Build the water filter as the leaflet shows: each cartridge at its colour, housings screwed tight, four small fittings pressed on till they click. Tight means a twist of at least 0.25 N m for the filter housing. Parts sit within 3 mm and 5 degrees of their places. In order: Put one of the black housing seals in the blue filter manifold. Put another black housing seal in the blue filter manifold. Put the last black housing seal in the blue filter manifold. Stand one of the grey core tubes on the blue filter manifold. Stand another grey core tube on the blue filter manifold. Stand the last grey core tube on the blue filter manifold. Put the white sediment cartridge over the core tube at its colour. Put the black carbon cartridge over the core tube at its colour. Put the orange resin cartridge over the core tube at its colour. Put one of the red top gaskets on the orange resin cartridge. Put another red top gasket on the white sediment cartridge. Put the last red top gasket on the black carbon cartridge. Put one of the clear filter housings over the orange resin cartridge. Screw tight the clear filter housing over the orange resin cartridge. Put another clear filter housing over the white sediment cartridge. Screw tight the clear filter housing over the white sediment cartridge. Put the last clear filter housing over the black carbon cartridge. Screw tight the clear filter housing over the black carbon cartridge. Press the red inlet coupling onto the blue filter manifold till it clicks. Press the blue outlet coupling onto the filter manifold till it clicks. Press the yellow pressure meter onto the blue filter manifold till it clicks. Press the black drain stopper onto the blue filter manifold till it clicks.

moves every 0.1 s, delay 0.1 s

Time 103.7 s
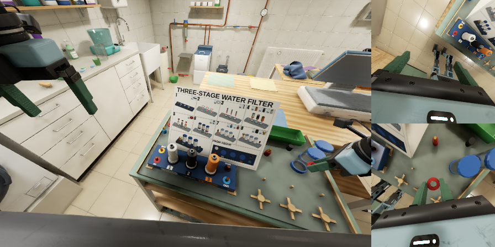C545 R605597301488597523588499548031e648545221 L436543303500600500600500507110e373518270 E503545

R444493507
R444492508e491494553
R444492507e486490555
R444491506500501500500
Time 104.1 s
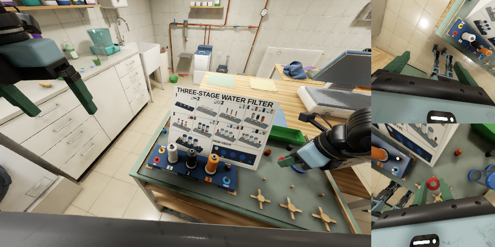C545 R580594304488597523587500548031e646543241 L436542302500600500600500507110e373518270 E503545

R442492506
R442495506
R443495507e463491556
R444497506e459490552
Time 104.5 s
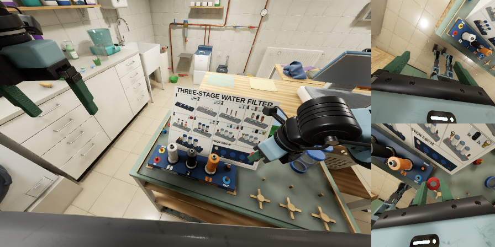C545 R553591307488597523588500548031e630539273 L436543303500600500600500507110e373518270 E503545

R444499507e455494548
R447503508e455498541
R463510506
R480516502
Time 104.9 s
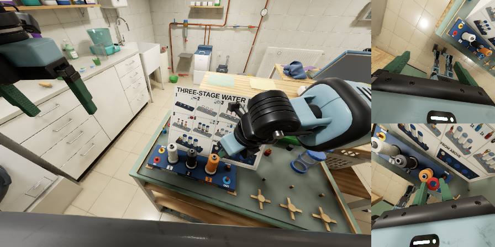C545 R532591309488597523588499548031e615537287 L436542302500600500600500507110e373518270 E503545

R493513500
R499506500
hold
hold
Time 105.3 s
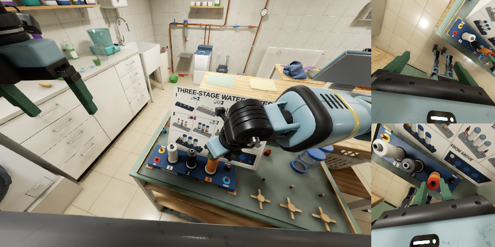C545 R526596310488597523588500548031e610540291 L436543303500600500600500507110e373518270 E503545

hold
hold
hold
R500502500
R500504500
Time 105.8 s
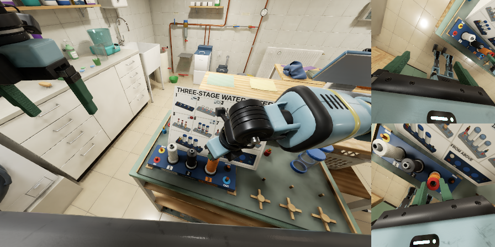C545 R527596310488597523588500548031e610540291 L436543303500600500600500507110e373518270 E503545

R500505500
R500505500
R500505500
R500506500
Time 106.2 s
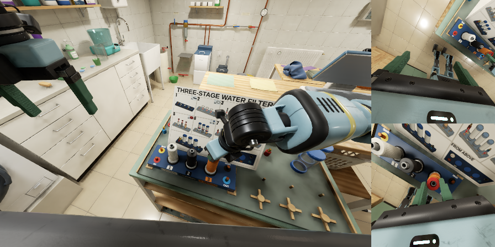C545 R527598310488597523588500548031e610541291 L436543303500600500600500507110e373518270 E503545

R500506500
R499505500
R499503500
hold
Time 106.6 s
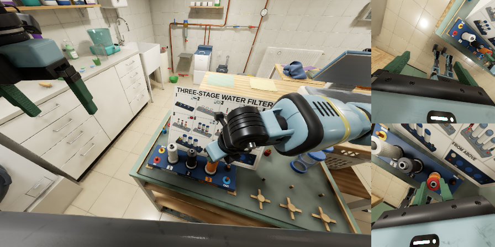C545 R526600310488597523588500548031e610542291 L436543303500600500600500507110e373518270 E503545

hold
R500500500
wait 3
R500500500500500500514
R500500500500500500511
hold
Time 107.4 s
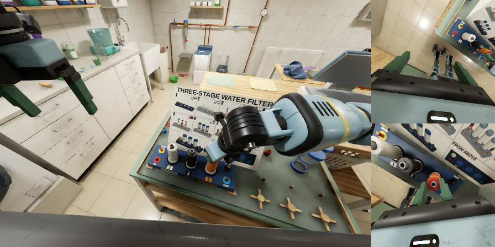C545 R526600310488597523588500548036e610542291 L436543303500600500600500507110e373518270 E503545

hold
R500497500
R501489500499500500500
R502483499497500499500
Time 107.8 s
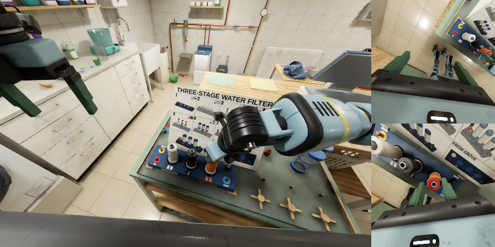C545 R526600310488597523588500548042e610542291 L436543303500600500600500507110e373518270 E503545

R502484498493500496500
R501486498489500494500
R501487498488500494500
R502488498489500494500
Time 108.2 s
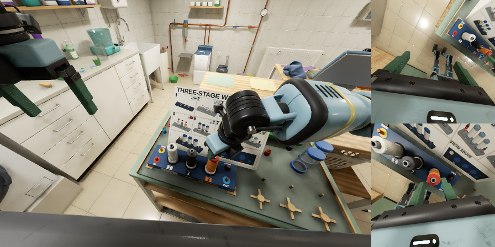C545 R527593309493599513588500548042e608538293 L436543303500600500600500507110e373518270 E503545

R502491497491500495500
R500494498494500497500
hold
R500499500
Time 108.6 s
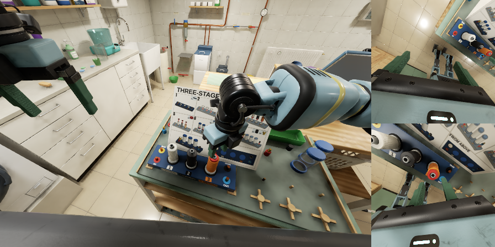C545 R528589308500600500588500548042e604535294 L436543303500600500600500507110e373518270 E503545

hold
hold
B500501498
B500504489
B500510474
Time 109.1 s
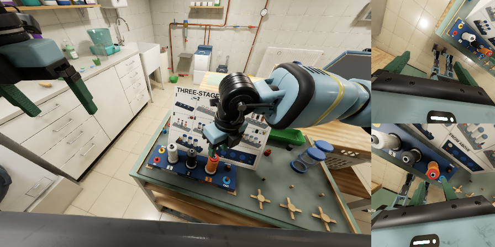C545 R528589308500600500588500548042e604535295 L436543303500600500600500507110e373518270 E503545

B500516459
B500522446
B500526437
B501528431
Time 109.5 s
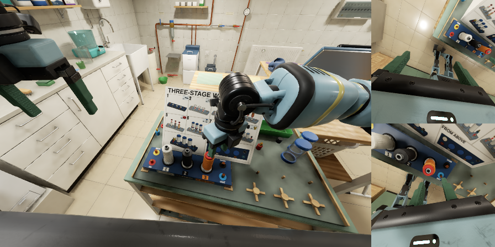C545 R527589308500600500588500548042e604535295 L436543303500600500600500507110e373518270 E503545

B501529428
B501528428
B501526431
B501524439
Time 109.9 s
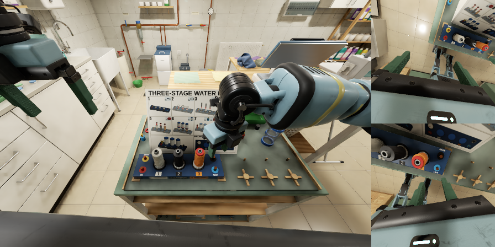C545 R528589308500600500588500548042e604535294 L436543303500600500600500507110e373518270 E503545

B500520450
B500515463
B500508478
B500503492
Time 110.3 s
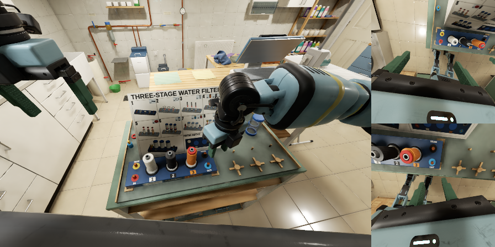C545 R528589308500600500588500548042e604535294 L436543303500600500600500507110e373518270 E503545

hold
hold
hold
hold
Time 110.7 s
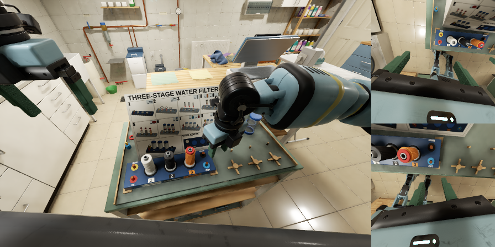C545 R528589308500600500588500548042e604535295 L436543303500600500600500507110e373518270 E503545

hold
hold
L497509506501504500460
L492519512502508500460
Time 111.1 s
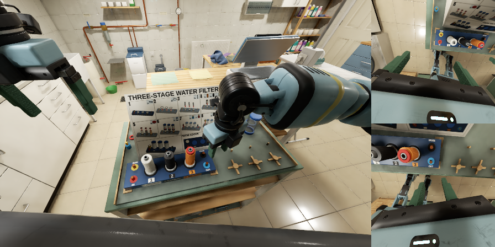C545 R528589308500600500588500548042e604535295 L436543303500600500600500507110e373518270 E503545

L487528518502513500460
L484532522503516500460
L484534525504517499500
L484534526504517499500
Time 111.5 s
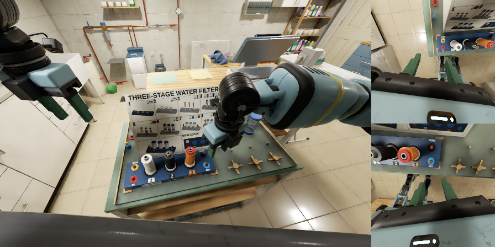C545 R528589308500600500588500548042e604535294 L429557312501600504599499483049e369528268 E503545

L484536526504518499500
L486538526504518499500e494514494
L490538526504518499500
L493537526504518499500
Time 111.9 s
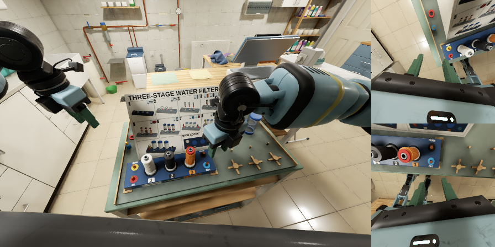C545 R528589308500600500588500548042e604535295 L424571322504600508592499461049e367533267 E503545

L496538526503518498500
L498538526503517498500
L501537528504517498500
L504537530504518497500
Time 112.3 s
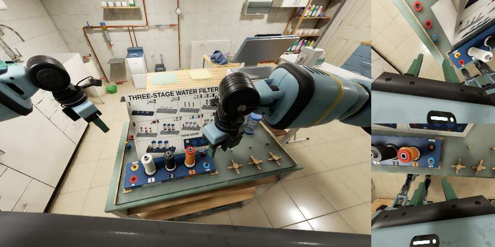C545 R528589308500600500588500548042e604535295 L422589335510599511576500436049e368540270 E503545

L507537530503518497500
L510537529503518497500e513510519
L512537528503518497500
L511537528502517497500
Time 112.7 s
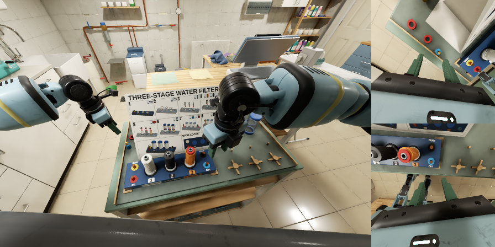C545 R528589308500600500588500548042e604535294 L425604346516598511559499419049e371544275 E503545

L510538526502517497500
L510538522502517497500
L507532514502512497500
L504523506501507498500
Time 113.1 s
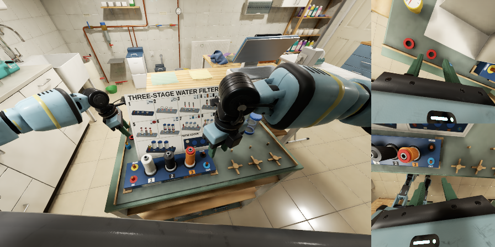C545 R528589308500600500588500548042e604535294 L429621356523597508536499407049e380553285 E503545

L502511502501503499500
L501503500
hold
hold
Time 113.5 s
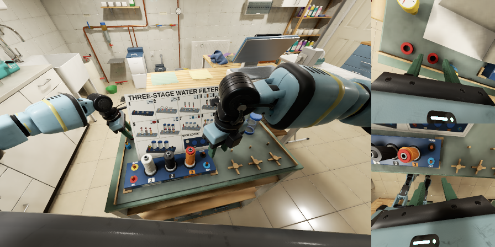C545 R528589308500600500588500548042e604535294 L429624357524597508533500406049e381555285 E503545

hold
L500508500
L500515499
L500516498
L499512499e502501501
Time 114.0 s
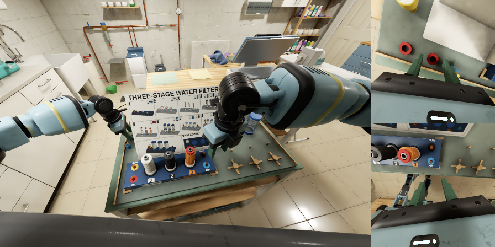C545 R528589308500600500588500548042e604535294 L429628356525597508533500406049e381556285 E503545

L499507499e501499501
L500503500
hold
hold
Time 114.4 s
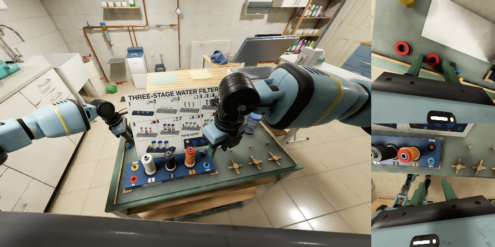C545 R528589308500600500588500548042e604535295 L429631356524597508533500406049e381557286 E503545

L500499500500500500475
hold
hold
hold
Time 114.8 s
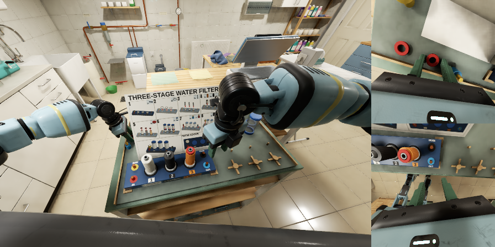C545 R528589308500600500588500548042e604535295 L429631356524597508533500406034e381557286 E503545

hold
hold
L500490500
L500478499500500500490
L501464495
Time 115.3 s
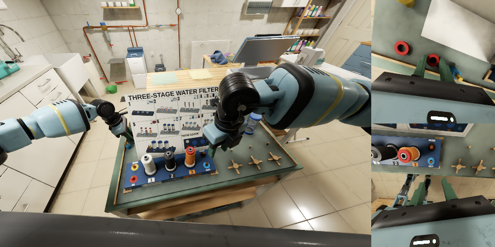C545 R528589308500600500588500548042e604535294 L429628356524597509533500406031e380555285 E503545

L503457488
L506457479
L509462471e485482485
L511471462
